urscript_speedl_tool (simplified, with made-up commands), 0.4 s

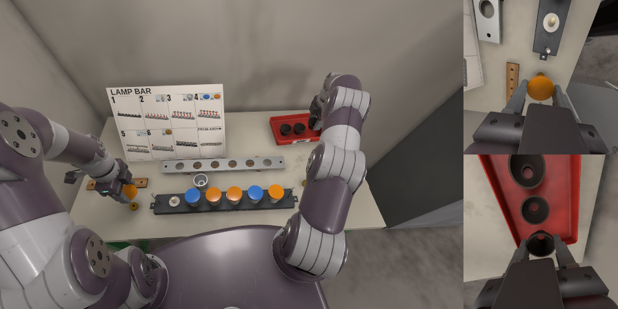R 366 670 621, 3 99 10, -14 -10 99, 51. L -334 604 264, 0 100 -1, 5 -1 -100, 52. Base. Camera 739, 0 83 56, 100 0 0

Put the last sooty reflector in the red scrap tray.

right: speedl(in_tool([0.003, -0.006, 0.056, 0.01, 0.00, 0.00]), a=5)
right: rq_move(144)
left: speedl(in_tool([0.000, 0.000, 0.000, 0.00, 0.00, 0.00]), a=5)
left: rq_move(141)
set_base([0.000, 0.000, 0.000])
